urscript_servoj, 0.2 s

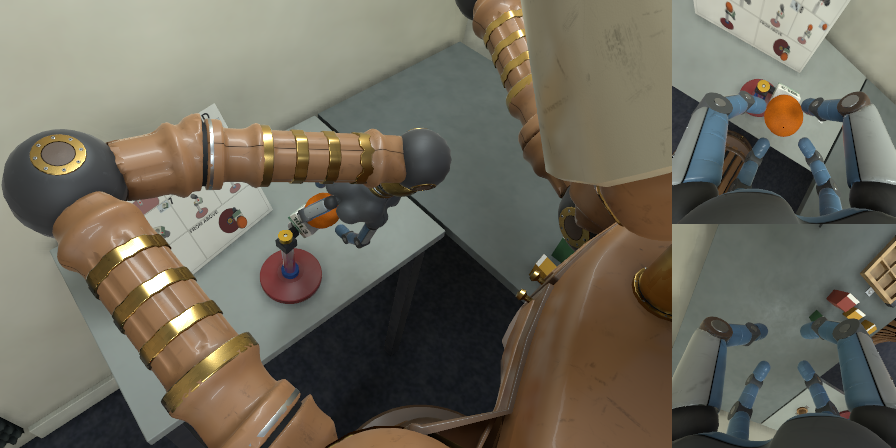R joints 30 100 88 117 80 88 -39, 120 -761 268, 0 0 -100, 31 95 0, 70, tips 0 -45 179, 45 0 179, 0 45 179, -45 0 179. L joints 2 107 -96 130 -109 96 110, 477 -142 278, 57 -1 -82, 78 -30 55, 74, tips 0 47 178, 48 0 178, 0 -46 178, -46 0 178. Torso joints 307. Camera 103 276 973, 39 -45 -80, -75 -66 0
servoj([0.5291, 1.7416, 1.5284, 2.0385, 1.4026, 1.5353, -0.6841]) # right
rq_move(164) # right
set_thumb([0.000, -0.045, 0.179]) # right
set_index([0.045, 0.000, 0.179]) # right
set_middle([0.000, 0.045, 0.179]) # right
set_ring([-0.045, 0.000, 0.179]) # right
servoj([0.0373, 1.8660, -1.6669, 2.2613, -1.8974, 1.6693, 1.9234]) # left
rq_move(159) # left
set_thumb([0.000, 0.047, 0.178]) # left
set_index([0.048, 0.000, 0.178]) # left
set_middle([0.000, -0.046, 0.178]) # left
set_ring([-0.046, 0.000, 0.178]) # left
set_torso([0.307])

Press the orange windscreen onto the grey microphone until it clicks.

set_index([0.044, 0.000, 0.179]) # right
servoj([0.0457, 1.8449, -1.7017, 2.2503, -1.9430, 1.6470, 1.9124]) # left
rq_move(156) # left
set_thumb([0.000, 0.048, 0.179]) # left
set_index([0.047, 0.000, 0.178]) # left
set_middle([0.000, -0.048, 0.179]) # left
set_ring([-0.048, 0.000, 0.179]) # left
